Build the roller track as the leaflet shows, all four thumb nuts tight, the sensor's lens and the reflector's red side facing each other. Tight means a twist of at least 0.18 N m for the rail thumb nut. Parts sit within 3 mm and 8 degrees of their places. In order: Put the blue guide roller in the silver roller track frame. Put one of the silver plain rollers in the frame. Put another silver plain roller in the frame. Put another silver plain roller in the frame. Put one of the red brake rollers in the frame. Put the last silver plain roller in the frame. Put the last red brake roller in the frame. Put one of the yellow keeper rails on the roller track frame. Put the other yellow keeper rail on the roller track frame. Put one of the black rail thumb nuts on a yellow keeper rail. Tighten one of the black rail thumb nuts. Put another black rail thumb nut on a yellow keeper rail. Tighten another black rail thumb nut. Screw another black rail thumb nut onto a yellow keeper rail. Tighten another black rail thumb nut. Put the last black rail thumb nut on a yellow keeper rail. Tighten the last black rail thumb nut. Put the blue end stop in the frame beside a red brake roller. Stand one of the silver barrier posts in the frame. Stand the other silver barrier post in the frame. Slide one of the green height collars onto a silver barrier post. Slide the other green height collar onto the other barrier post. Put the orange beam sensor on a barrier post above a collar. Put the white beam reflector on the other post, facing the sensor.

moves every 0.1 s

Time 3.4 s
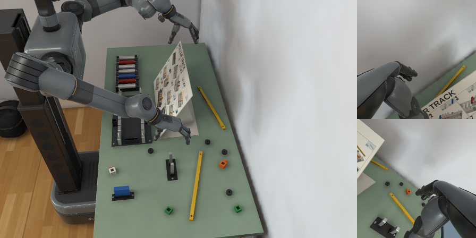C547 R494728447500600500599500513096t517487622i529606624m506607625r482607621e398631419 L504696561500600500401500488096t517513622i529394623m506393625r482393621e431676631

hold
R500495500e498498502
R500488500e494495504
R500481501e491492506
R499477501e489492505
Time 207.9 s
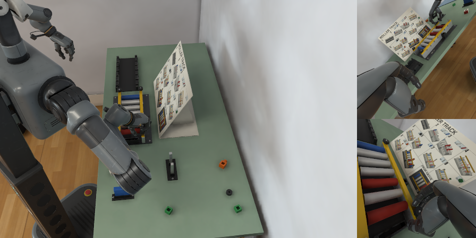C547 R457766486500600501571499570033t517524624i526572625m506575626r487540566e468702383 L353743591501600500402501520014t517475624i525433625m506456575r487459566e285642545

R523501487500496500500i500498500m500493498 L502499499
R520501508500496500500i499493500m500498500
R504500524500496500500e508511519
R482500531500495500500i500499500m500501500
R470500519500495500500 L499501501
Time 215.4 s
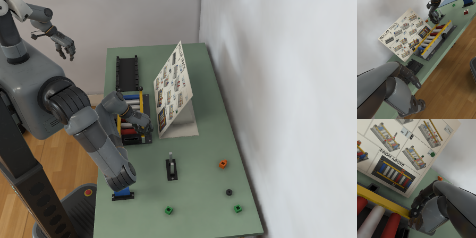C547 R460767487500600501600500496018t516527624i525563625m506562624r486543556e452726400 L354743591501600499402501521014t517475624i525433625m506456575r487459566e286642546

Rt499500500i500501500m500501500
Rt499499500i500502500m500502500
Rt500499500i500503500m500503500
Rt500499500i500503500m500503501
R501500501t501496499i501506500m500506500r500500503
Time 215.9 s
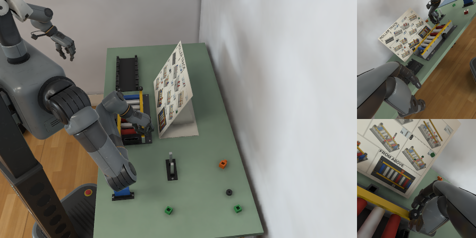C547 R461767488500600501600500495024t514524624i525565625m506564624r487541557e452726400 L354743591501600499402501521014t517475624i525433625m506456575r487459566e286642546

Rt503497499m500506500r500499505
Rt504499499r500499507
Rt502501500i500501500r500499506
R500500500500491500500t501502500r500500505
R500500500500469500500e525472475
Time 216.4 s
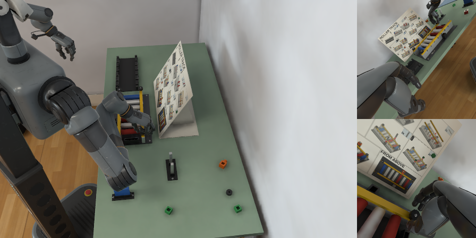C547 R461767488500600501600500500031t517522623i526570625m506570624r487540565e453725399 L354743591501600499402501521014t517475624i525433625m506456575r487459566e286642546

R500500499500450500500
R499500498500443500500e539438462
R499500497501441501500t499502500
R499499498501441501500
R499499499500443501500
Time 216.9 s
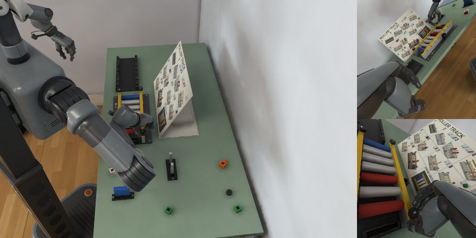C547 R460767488500600500552499586030t517524623i526570625m506570624r487540566e472694383 L354743591501600499402501521014t517475624i525433625m506456575r487459566e286642546

R499499499500448501500
R496499499500453502500t500501500i500496499m500499500
R491499499501468503500t500504500i499492499m500496500
R487499498501486503500i499487499
Rt500504500m500496500
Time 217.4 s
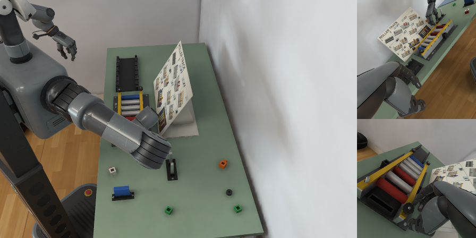C547 R464767488501600500489500599027t517527623i526573625m506567624r487540566e481675387 L356744592500600499402500521014t517475624i525433625m506456575r487459566e286642546

Rt500503500i499492499m500496500
Rt500503500i499490498m500496500
Rt500503500
Rt500501500i499492498m500501500
Rt501508498i499487497m500497499r500500499
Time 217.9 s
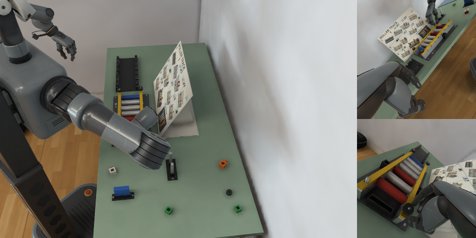C547 R464767488502600501489499599020t517531623i526572626m506563624r487540566e481675387 L355743592500600499402501520014t517475624i525433625m506456575r487459566e286642546

Rt502517495i499483496m500492497r500500497
Rt503524491i498479494m500488495
Rt502518492m500491496r500500497
R485500497499498503500t502512495i499486496m500496499r500500497
R484500498499513503500t501486505i500497500m500508504r500500503
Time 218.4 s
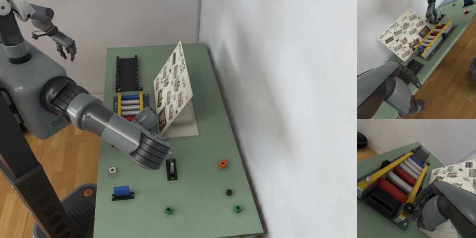C547 R464767488502600501489499599000t516545619i525564624m506553620r487540563e481675387 L355743591500600499402501521014t517475624i525433625m506456575r487459566e286642546

R484500497500532502500t501482506m500508504e485529486
R486500497500545502500t503482505
R488500499501552502500t505486503r500500502 L497499498
R492500501501556501500i500497499
R497500502501558501500i500495499e468567519
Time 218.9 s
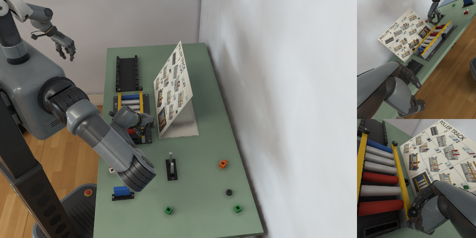C547 R461767488500600501566499575022t518524625i525564625m506561624r487540567e469700384 L354743591501600500402501521014t517475624i525433625m506456575r487459566e286642546

R500500502500558500500t499505499
R501500501499559500500t499508498i500496499
R500500500499550500500t499510498e465547540
R500499500499528499500t501511498
Rt502508499
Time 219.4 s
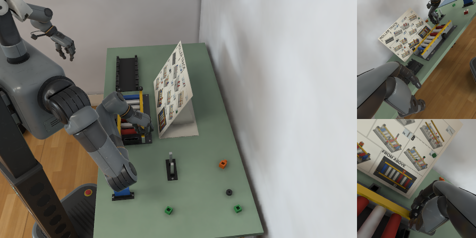C547 R461767488499600502600501498019t515525624i525561625m506562624r487540567e453726400 L354743591501600499402501521014t517475624i525433625m506456575r487459566e286642546

Rt503510498i500496499m500497499r500500498
Rt504514497i500495499m500495498r500500497
Rt502508498i500497499m500497499r500500498
Rt500501500i500500499m500501500r500500501
Rt500499500i500501500m500502500r500500502
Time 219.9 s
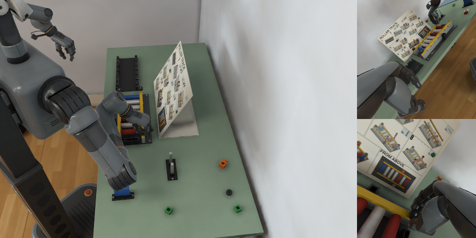C547 R461767488500600501600500496019t514525624i525560624m506561624r487540565e453726400 L354743591501600499402501521014t517475624i525433625m506456575r487459566e286642546

Rt500498500i500502500m500503500r500500502
Rt500498500i500503501m500503501
Ri500504500m500504500
Rt501497499i501507500m500506500
Rt502498499
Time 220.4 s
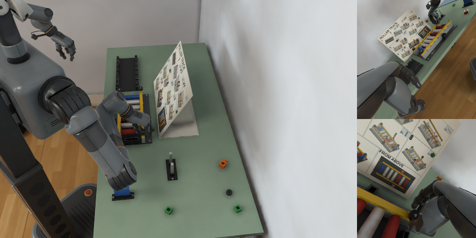C547 R461767488500600501600500495028t514522624i525565624m506566624r487540567e453726400 L354743591501600499402501521014t517475624i525433625m506456575r487459566e286642546

Rt502500499i500505500m500504500
Rt502502500
R500500500500491500500t501503500
R500500500500469500500
R499500499500450500500e536452462
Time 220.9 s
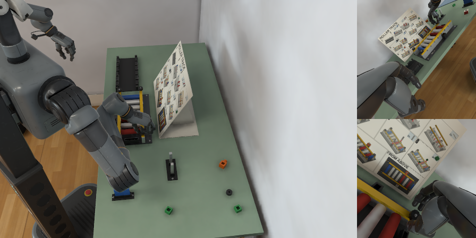C547 R461767488500600500599500516031t517522624i526570624m506570624r487540567e457721396 L354743591501600499402501521014t517475624i525433625m506456575r487459566e286642546

R499500498501443500500
R499500498501442501500t500502500
R499500498500441501500e533430481
R499499499500443501500t500501500
R500499499500448501500
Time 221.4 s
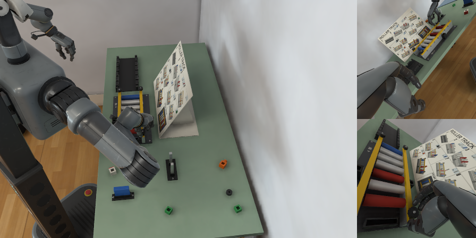C547 R461768488501600499533500594031t517524624i526572625m506570624r487540567e475688383 L354743591501600499402501521014t517475624i525433625m506456575r487459566e286642546

R496499499501452503500t500502500m500499500
R491499499501468503500t500505500i499491500m500495500
R487498498501487502500i499487500
Rt500504500i499490499m500495500
Rt500504500i499489499m500495500
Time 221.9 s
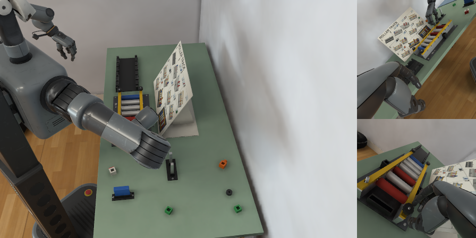C547 R464767488502600501489500599023t517529624i526572626m506565624r487540567e481675387 L355744592500600499402501521014t517475624i525433625m506456575r487459566e286642546

Rt500504499i499490498m500498500
Rt501513496i499485496m500495498r500500498
Rt502522492i498479494m500490496r500500497
Rt502518493m500491496
R485500496t502511496i499485496m500495498r500500497
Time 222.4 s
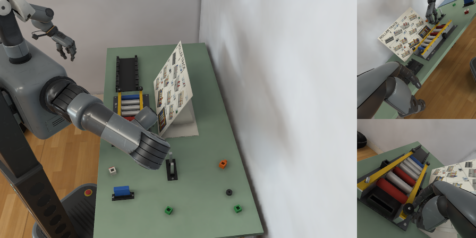C547 R464767488502600501489499599000t516543620i525564625m506555621r487540564e481675387 L355743591500600499402501521014t517475624i525433625m506456575r487459566e286642546

R485500497499498503500t502502500i499490498m500501501r500500497
R484501497499513503500t501494502i499494498m500505502
R484501497500532503500t501493503i500495499m500506503r500500497
R486501497500544503500e479543487
R488500498501552502500t505494502i500498499m500503501r500501498e476553496
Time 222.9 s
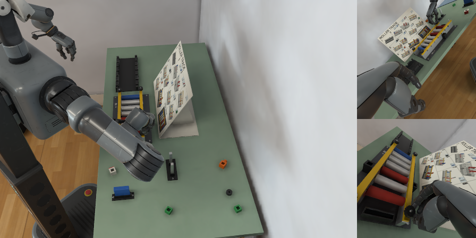C547 R463767488501600500529500596006t511539621i525562625m506560624r487540560e475686383 L355743591501600499402501521014t517475624i525433625m506456575r487459566e286642546

R491500501501556501500t506495502e472564506
R492500502501558501500t507494502i500498499r500501501e466571518
R494499503500559501500m500501501r500500502e462570531
R494499504500559500500t508499501i500498500m500499500r500500503e459566542
R496499505500550499500t508503500e464551542
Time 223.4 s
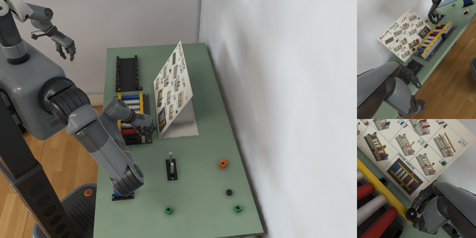C547 R462767486499600501595500530012t508532622i525561624m506562624r487541561e458719393 L355743591501600500402501521014t517475624i525433625m506456575r487459566e286642546

R496498506500528499500r500500501 L499501502
Ri500498500
R500499505500502500500t509505500
Rt507505500
Rm500501500r500500501 L501501501
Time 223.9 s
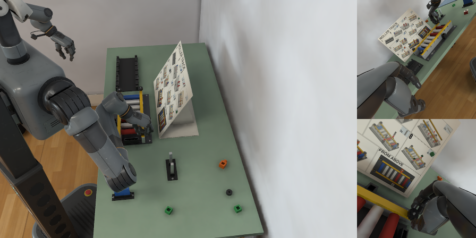C547 R461767487500600500600500496017t509528623i525562625m506561624r487541562e453726400 L354743591501600500402501521014t517475624i525433625m506456575r487459566e286642546

Rt504503500i500498499
Rt500501500i500499500m500500501r500500499
Rt500500499i500501500m500501500r500500499
Rt500499500i500502500m500501500
Rt501499500i500503500m500502500
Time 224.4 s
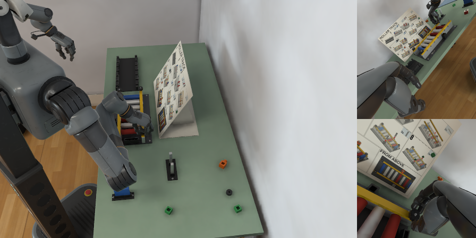C547 R461767488500600501600500496019t508526623i525563625m506561624r487541562e453726400 L354743591501600499402501520014t517475624i525433625m506456575r487459566e286642546

R501500500t502499500i500504500m500503500
Rt504495500i501508500m500507500r500500502 L501500500
Rt508496500i501506500r500499503
Rt509497500i500504500r500499504
Rt506501500m500502500
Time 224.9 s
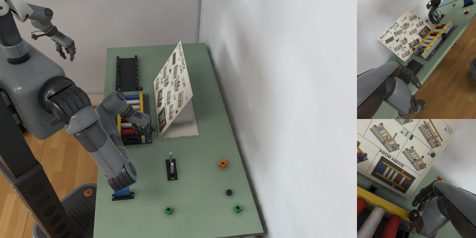C547 R461767488500600501600500495032t515521623i526571625m506569624r487540564e453726400 L354743591501600499402501520014t517475624i525433625m506456575r487459566e286642546

R500500500500491500500t502502500i500499499r500500502
R500500500500469500500
R499500499500450500500e536451463 L499500500
R499500498500443500500t500502500 L499499499
R499500498501442501500
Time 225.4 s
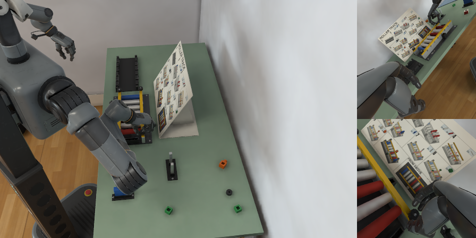C547 R461767488500600500589499546031t517522624i526570624m506570624r487540566e465709388 L354743591501600499402501521014t517475624i525433625m506456575r487459566e286642546

R499500498500441501500e533430481 L500500500
R499499499500443501500
R500499499500448501500
R495499499501452503500t500501500i500498500m500499500
R491499499501468503500t500505500i499492500m500496500
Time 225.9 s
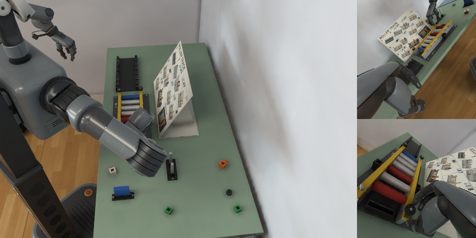C547 R463768488501600500499501600031t517524623i526574625m506569624r487540566e480678386 L355743591500600499402501521014t517475624i525433625m506456575r487459566e286642546

R487499498i499488500
R485498497500496502500m500496500
Rt500504500m500496500
Rm500496500
Rt500501500i499490498m500499500
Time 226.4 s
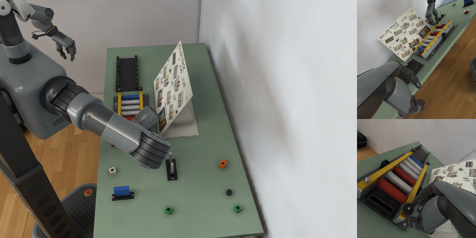C547 R464767488502600500489500599020t517530624i526571627m506563624r487540566e481675388 L355743591500600499402501520014t517475624i525433625m506456575r487459566e286642546

R484500496t501508498i499486497m500497499r500500499
R484500496500498502500t501516495i498482495m500494497r500500497
R484500496500512503500t501517494i498481495m500492497
R484500495500531503500t501511496m500495498r500500497e485528487
R486500497500544503500t502506498i499489497m500499500r500500497e480541488
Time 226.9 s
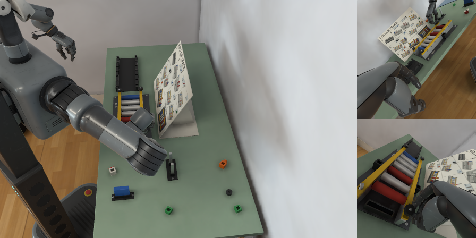C547 R463767488502600500504500600004t515539621i525563625m506556621r487540564e478681384 L355743591501600499402501521014t517475624i525433625m506456575r487459566e286642546

R489499500501551502500t504499501i499492498m500503502e476553495
R491499502501556501500t506497502i499493499m500504502r500500497e472564506
R492499502501558501500t507495502i500496499m500504502r500500497
R491499503501558501500t508496502i500496499m500501501r500501498
R492499504500558501500t508496502i500498500e459566542
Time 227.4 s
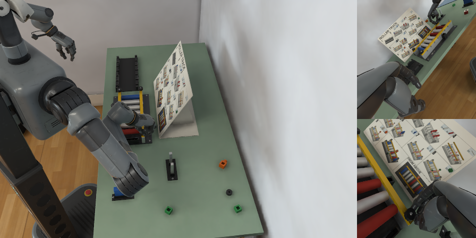C547 R463768486500600501592499540002t509540620i524558624m506560624r487540559e462713388 L355743591501600500402501521014t517475624i525433625m506456575r487459566e286642546

R492498506500550500500t508495503r500501501e464551544
R492498508500528500500t508492503i500504500m500501500r500500503
Rt507487504i500505500m500502500r500499506 L498502503
R493499509t508484505m500502500 L498502502
Rt510481506m500501501r500500505
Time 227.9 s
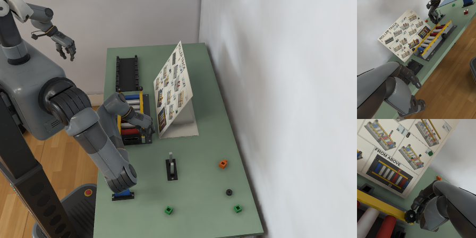C547 R463767486500600501600500495000t508544619i525561624m506561624r487540564e452726399 L355743590501600500402501521014t517475624i525433625m506456575r487459566e286642546

Rt511476506i500504500m500504501r500500503
Rt512467505i501509500m500509500
R492499509t514463504i501509500m500509500
Rt516460504
Rt516461503
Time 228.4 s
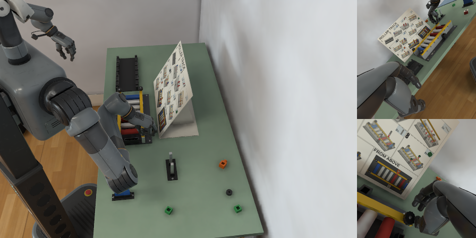C547 R464767485501600500600499495018t507535619i526570624m506570624r487540567e453725398 L355743590500600500402501521014t517475624i525433625m506456575r487459566e286642546

Rt515462503
R496500505499493499500t510489500 L498502503
R501500500500470500500t498514501
R503501495500451500500t495521501e537451461 L505498498
R501501494500443500500t494518500e540436461 L505497497
